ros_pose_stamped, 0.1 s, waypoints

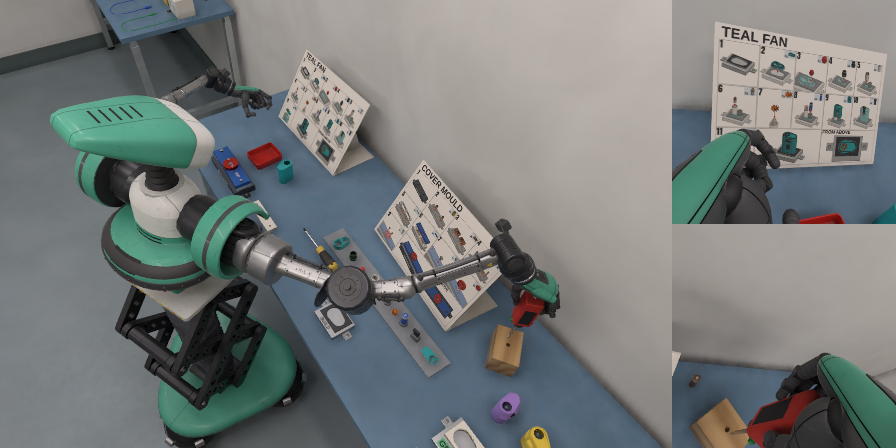R 337 -847 281, -5 -4 -100, 52 -85 1, 34, tips 16 21 124, 20 70 125, 3 71 125, -13 69 120, -27 88 110. L 667 248 141, -20 -70 -68, -96 28 0, 30, tips 16 -16 107, 16 -78 108, 6 -43 74, -10 -40 66, -22 -39 59. Base. Camera -379 -765 1237, 53 34 -77, 55 -83 1
right_pose: {position: {x: 0.3366, y: -0.8472, z: 0.2806}, orientation: {x: 0.962, y: 0.271, z: -0.029, w: 0.014}}
right_gripper: {position: 0.0342}
right_thumb: {thumb_x: 0.0155, thumb_y: 0.0211, thumb_z: 0.1242}
right_index: {index_x: 0.0204, index_y: 0.0695, index_z: 0.1254}
right_middle: {middle_x: 0.0032, middle_y: 0.0712, middle_z: 0.1250}
right_ring: {ring_x: -0.0126, ring_y: 0.0687, ring_z: 0.1204}
right_little: {little_x: -0.0275, little_y: 0.0878, little_z: 0.1096}
left_pose: {position: {x: 0.6672, y: 0.2476, z: 0.1414}, orientation: {x: 0.553, y: -0.732, z: 0.239, w: 0.319}}
left_gripper: {position: 0.0297}
left_thumb: {thumb_x: 0.0161, thumb_y: -0.0159, thumb_z: 0.1072}
left_index: {index_x: 0.0163, index_y: -0.0778, index_z: 0.1078}
left_middle: {middle_x: 0.0062, middle_y: -0.0434, middle_z: 0.0740}
left_ring: {ring_x: -0.0101, ring_y: -0.0399, ring_z: 0.0659}
left_little: {little_x: -0.0216, little_y: -0.0389, little_z: 0.0593}
base: {forward: 0.0000, left: 0.0000, turn_left: 0.000}

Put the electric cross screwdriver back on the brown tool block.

right_pose: {position: {x: 0.3350, y: -0.8442, z: 0.2845}, orientation: {x: 0.961, y: 0.275, z: -0.031, w: 0.018}}
right_gripper: {position: 0.0182}
right_thumb: {thumb_x: 0.0148, thumb_y: 0.0511, thumb_z: 0.1143}
right_index: {index_x: 0.0206, index_y: 0.0541, index_z: 0.1213}
right_middle: {middle_x: 0.0042, middle_y: 0.0632, middle_z: 0.1230}
right_ring: {ring_x: -0.0119, ring_y: 0.0629, ring_z: 0.1186}
right_little: {little_x: -0.0277, little_y: 0.0879, little_z: 0.1095}
left_pose: {position: {x: 0.6659, y: 0.2505, z: 0.1418}, orientation: {x: 0.552, y: -0.732, z: 0.241, w: 0.320}}
left_gripper: {position: 0.0290}
left_thumb: {thumb_x: 0.0161, thumb_y: -0.0157, thumb_z: 0.1072}
left_index: {index_x: 0.0164, index_y: -0.0778, index_z: 0.1078}
left_middle: {middle_x: 0.0062, middle_y: -0.0434, middle_z: 0.0741}
left_ring: {ring_x: -0.0102, ring_y: -0.0400, ring_z: 0.0654}
left_little: {little_x: -0.0214, little_y: -0.0389, little_z: 0.0594}
base: {forward: 0.0069, left: -0.0090, turn_left: 0.000}
